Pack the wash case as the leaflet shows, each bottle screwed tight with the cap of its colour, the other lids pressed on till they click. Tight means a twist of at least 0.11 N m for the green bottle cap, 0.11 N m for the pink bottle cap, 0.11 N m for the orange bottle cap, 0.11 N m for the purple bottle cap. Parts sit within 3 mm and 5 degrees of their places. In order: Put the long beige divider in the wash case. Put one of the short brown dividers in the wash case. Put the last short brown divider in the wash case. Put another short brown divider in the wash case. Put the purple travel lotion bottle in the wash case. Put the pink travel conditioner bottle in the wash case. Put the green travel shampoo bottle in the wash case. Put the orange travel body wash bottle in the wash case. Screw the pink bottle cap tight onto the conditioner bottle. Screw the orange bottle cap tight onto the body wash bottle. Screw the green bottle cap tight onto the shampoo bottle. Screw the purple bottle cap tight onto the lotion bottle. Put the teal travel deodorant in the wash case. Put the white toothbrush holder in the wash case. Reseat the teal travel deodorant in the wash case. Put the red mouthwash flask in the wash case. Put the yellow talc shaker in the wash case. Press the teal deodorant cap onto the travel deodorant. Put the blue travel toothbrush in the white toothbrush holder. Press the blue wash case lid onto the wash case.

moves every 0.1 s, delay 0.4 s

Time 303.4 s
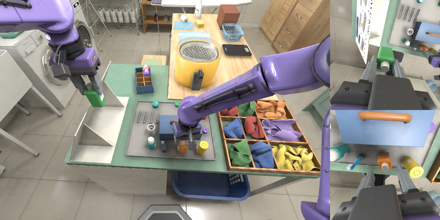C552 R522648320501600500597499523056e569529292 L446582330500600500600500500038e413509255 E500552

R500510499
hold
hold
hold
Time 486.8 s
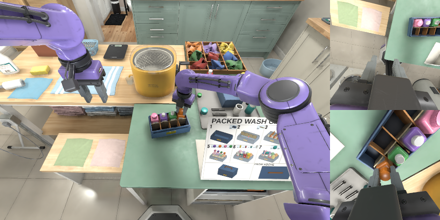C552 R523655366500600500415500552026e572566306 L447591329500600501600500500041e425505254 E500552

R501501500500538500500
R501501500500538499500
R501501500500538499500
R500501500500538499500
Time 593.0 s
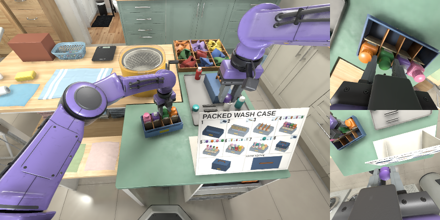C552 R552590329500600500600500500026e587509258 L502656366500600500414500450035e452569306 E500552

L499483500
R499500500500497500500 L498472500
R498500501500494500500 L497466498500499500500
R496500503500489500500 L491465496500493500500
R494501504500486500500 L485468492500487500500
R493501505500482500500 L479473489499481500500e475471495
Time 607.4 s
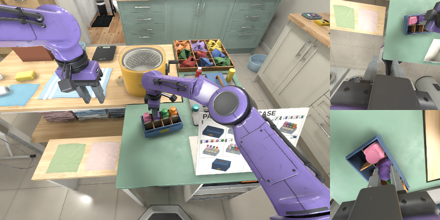C552 R490654363500600501514499599026e542569304 L445591329500600500600500500035e422506254 E500552

R500502500500536500500
R500502500500536500500
R500501500500537500500
R500501500500537501500
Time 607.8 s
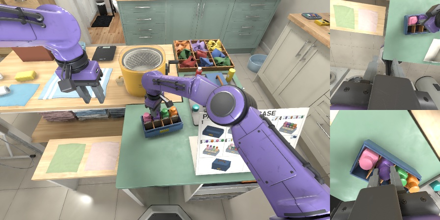C552 R490654363500600501555499583026e541568303 L445591329500600500600500500035e422506254 E500552

R500501500500537501500
R500501500500536500500
R500502500500536500500
R500501500500537500500
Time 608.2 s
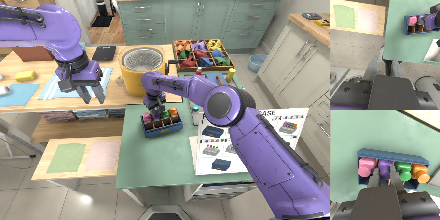C552 R490654363500600500585499552026e539567302 L445591329500600500600500500035e422506254 E500552

R500501500500537500500
R500501500500537500500
R500502500500536500500
R500502500500536501500
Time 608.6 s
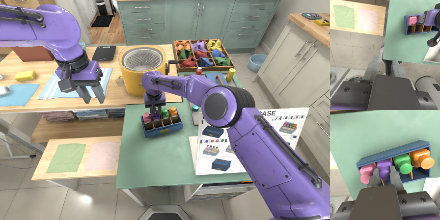C552 R490654363500600500599500511026e537566302 L445591329500600500600500500035e422506254 E500552

R500501500500536501500
R500501500500537500500
R500501500499537500500
R500502500500537500500
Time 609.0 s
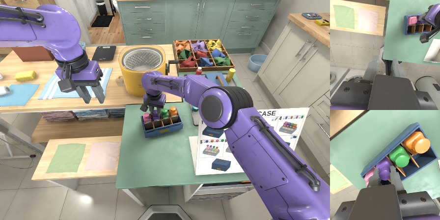C552 R490654363500600500594500467026e535565301 L445591329500600500600500500035e422506254 E500552

R500501500500536500500
R500501500500536500500e499501500
R499501500500536500500
R499502500500537500500e502502501
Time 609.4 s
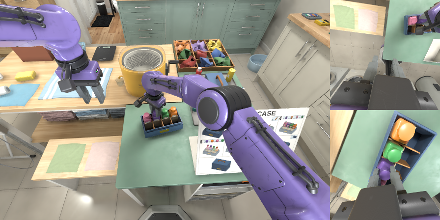C552 R490654363500600500571500430026e533564300 L445591329500600500600500500035e422506254 E500552

R499502500500537501500
R500501501500537501500
R500501501500535500500
R499501501500524500500
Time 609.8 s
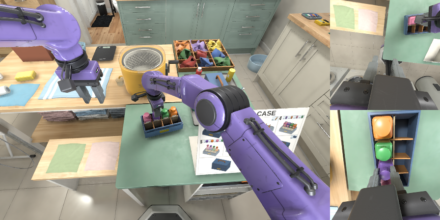C552 R490654363500600500535500406026e532564299 L445591329500600500600500500035e422506254 E500552

hold
hold
R500501500500501500500
hold
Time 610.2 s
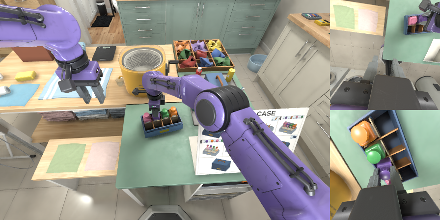C552 R490655363499600500492500400026e532564299 L445591329500600500600500500035e422506254 E500552

hold
hold
R500501501500500500514
R500501501500499500507
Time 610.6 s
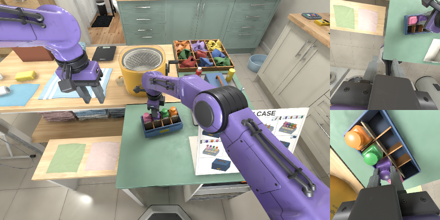C552 R490655363500600500481500402026e531564299 L445591329500600500600500500035e422506254 E500552

hold
R500500500
hold
hold
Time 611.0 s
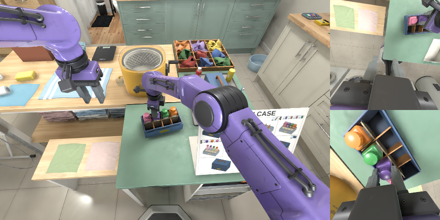C552 R490655363500600500481500402040e531564299 L445591329500600500600500500035e422506254 E500552

Re504500502
R500499500
R500499500500489500500e509501504
R499499499500468500500e514504506
R499500499500449500500e519508508
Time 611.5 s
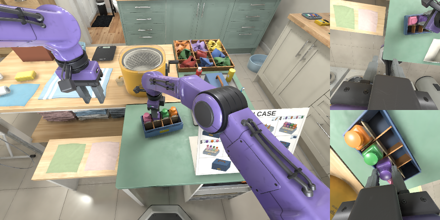C552 R490655363500600500482500402033e531564299 L445591329500600500600500500035e422506254 E500552

R500500500500438500500e518508507
R501499501500435500500e514507506 Le500501499
R501500501500434500500
R500500500500434500500
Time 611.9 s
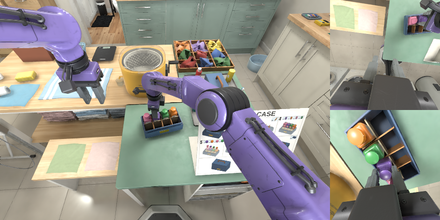C552 R490655363500600500494500400033e534565300 L445592329501600500600499500035e422506254 E500552

R499500500500434500500
R500500500500435500500
R500500500500435500500
R500500500500435500500e509507502
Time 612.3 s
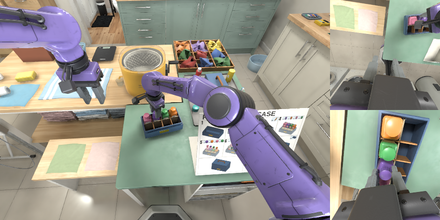C552 R490655363500600500564500423033e539568302 L445592329500600500600500500035e422506254 E500552

R500500500500434500500e509508502
R501500500500434500500e508509503
R500500500500434500500
R500500500501434500500
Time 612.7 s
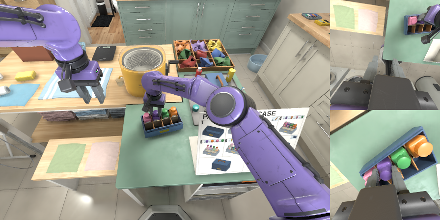C552 R490654363500600500600500491033e541569303 L445591329500600500600500500035e422506254 E500552

R500500500501434500500
R501500500501434500500
R501500500500435500500e506509501 Le500500499
R501500500500435500500e505510502
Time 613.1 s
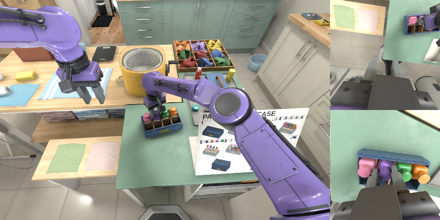C552 R490655363500600500577500564033e544572304 L445591329500600500600500500035e422506254 E500552

R500500500500435500500
R499500500501434500500
R500500500501434500500
R500500500501434500500
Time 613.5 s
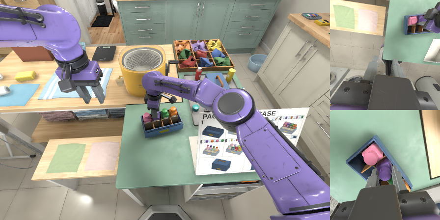C552 R490655363500600501509499600033e545574305 L445591329500600500600500500035e422506254 E500552

R500500500501434500500
R500500500500434500500
R500500500500434499500
R500500500501435500500e502509501
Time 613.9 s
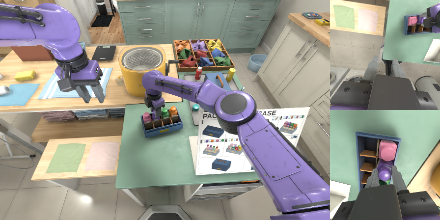C552 R490654363499600501436499577033e547576305 L445591329500600500600500500035e422506254 E500552

R499500500501434500500e504509500
R500500499500446500500
R500500500500467500500
R500500500500486500500
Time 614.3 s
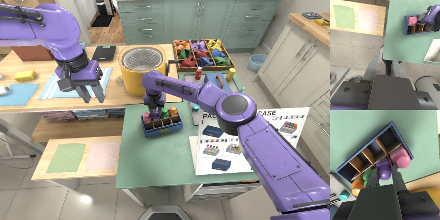C552 R490654363499600500400499509033e547578305 L445591329500600500600500500035e422506254 E500552

R500500500
hold
hold
R500500500500501500496
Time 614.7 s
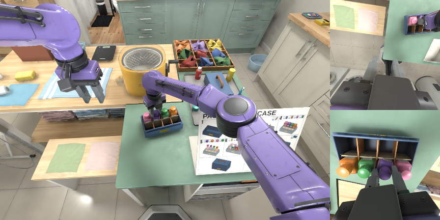C552 R490654363499600500416499446033e548580305 L445590329500600500600500500035e422506254 E500552

hold
R500500500500500500496
hold
R500500500500500500496
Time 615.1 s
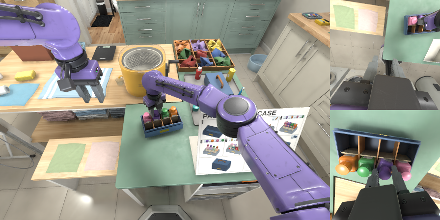C552 R490654363499600500417499444033e548580305 L445590329500600500600500500035e422506254 E500552

hold
R500500500500500500496
R500500500500500500505
hold
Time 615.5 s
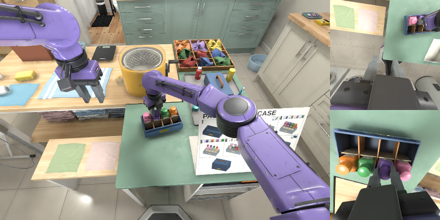C552 R490654363499600500417499444027e548580305 L445590329500600500600500500035e422506254 E500552

hold
R500500500500506500500
R500500500500518500500
R500501500500529500500
R501501500500535500500
R501502500500536500500
R500502500500537500500
R500501500500537500500
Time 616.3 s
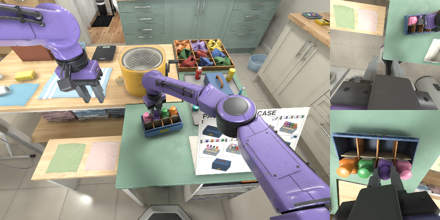C552 R490654363499600500411499454026e548580305 L445590329500600500600500500035e422506254 E500552

R500501500500537500500
R500501500500536500500
R500501500500536500500
R500501499500536500500
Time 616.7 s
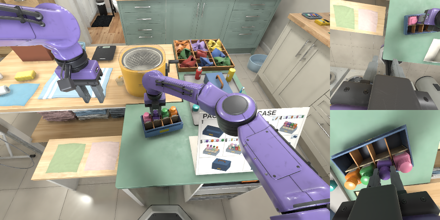C552 R490654363499600501400499496026e547578305 L445590329500600500600500500035e422506254 E500552

R500501499499537500500
R500501499499537500500
R500501499499537500500
R500501499500537500500
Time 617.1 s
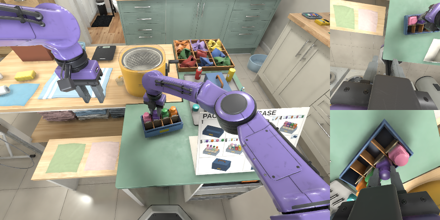C552 R490654363499600501408499538026e547576305 L445590329500600500600500500035e422506254 E500552

R500501499500536500500
R500501499500536500500
R500501499499536500500
R500501499499537501500
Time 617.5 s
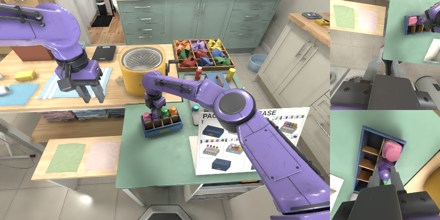C552 R490654363500600501433499574026e546574305 L445590329500600500600500500035e422506254 E500552

R500501499499537501500
R500501499500537500500
R500501499500536500500
R500501499500536500500
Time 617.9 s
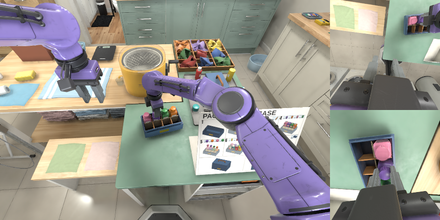C552 R490654363500600501471499596026e545572304 L445590329500600500600500500035e422506254 E500552

R500501500499537500500
R500501500499537500500
R500500499499537500500
R500501499500536500500
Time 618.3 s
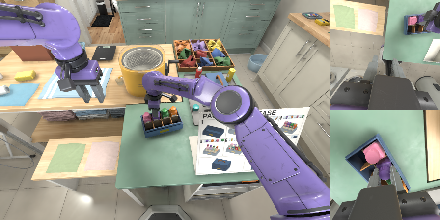C552 R491654363500600501514499599026e543570304 L445590329500600500600500500035e422506254 E500552

R500501499500536500500
R500501500500536501500
R500501500499537501500
R499501500499537500500
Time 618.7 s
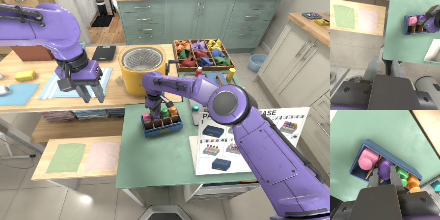C552 R491654363500600501555499583026e542569304 L445590329500600500600500500035e422506254 E500552

R499501500499537500500
R499500500500536500500
R499500500500536501500
R499501500500537501500
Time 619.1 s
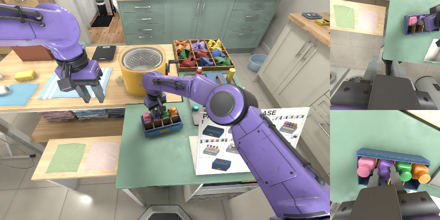C552 R491654362500600500585500552026e540567303 L445590329500600500600500500035e422506254 E500552

R500501500500537501500
R499501500500537500500
R499501500500536500500
R499501500500536500500
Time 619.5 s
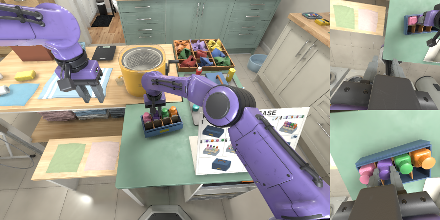C552 R490654362500600500599500511026e538566302 L445590329500600500600500500035e422506254 E500552

R500501500500536501500
R500501500500537501500
R500501500500537501500
R500501500500537500500
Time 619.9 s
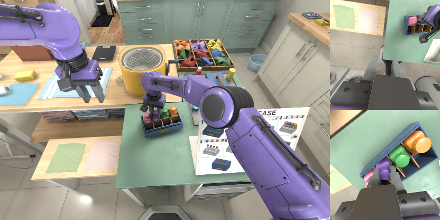C552 R490654362500600500595500467026e536565301 L445590329500600500600500500035e422506254 E500552

R500501500500536500500
R499501500500536500500
R500501500500537500500
R500501500500537500500e500500500
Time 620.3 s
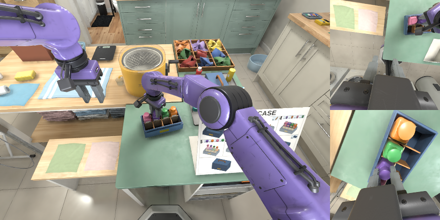C552 R490655362500600500571500430026e534564300 L445590329500600500600500500035e422506254 E500552

R500500500500537501500
R500501501500536501500
R500501501500536500500e501502500
R500501500500530500500
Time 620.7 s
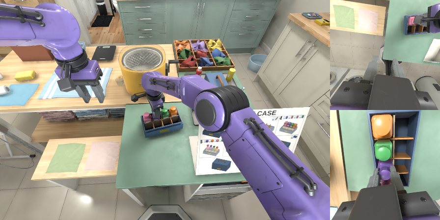C552 R490655362500600500535500406026e532564299 L445590329500600500600500500035e422506254 E500552

R500501500500519500500
hold
hold
hold
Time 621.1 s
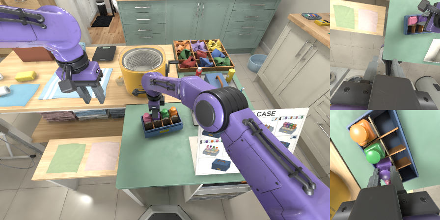C552 R490656363500600500492500400026e532565299 L445591329500600500600500500035e422506254 E500552

hold
R500501500500499500514
R500501500500499500507
hold
hold
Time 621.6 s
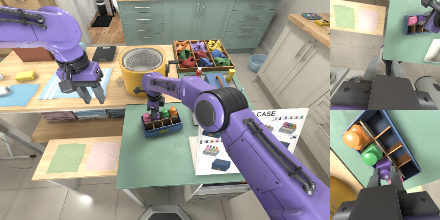C552 R490656363499600500481500402026e532565300 L445592329500600500600500500035e422506254 E500552

hold
hold
R501499500
R501498501
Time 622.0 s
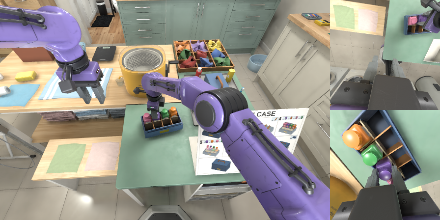C552 R490656363499600500481499402033e532566299 L445592329500600500600500500035e422506254 E500552

R501498501500488500500e506501503
R501498500500467500500e514504506
R501499500500448500500e516506507
R501500500501438500500e514506507
R500499501501435500500
R500500500500434500500
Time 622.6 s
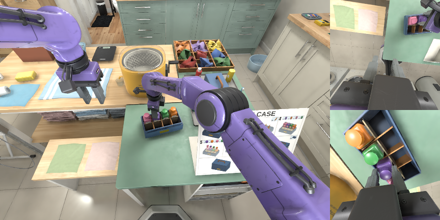C552 R490656363499600500489500401033e533566300 L445592329501600500600499500035e422506254 E500552

R500500500500433500500
R500500500500433500500
R500500500500434500500
R500500500500434500500
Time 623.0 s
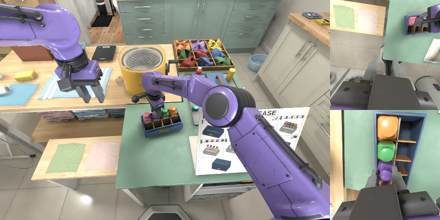C552 R490654363500600500557500418033e538566302 L445590329500600500600500500035e422506254 E500552

R501500500500434500500e509507503
R500500500500433500500e509508503
R500500500501433500500e509507503 Le500499501
R500501500501433500500e507507502
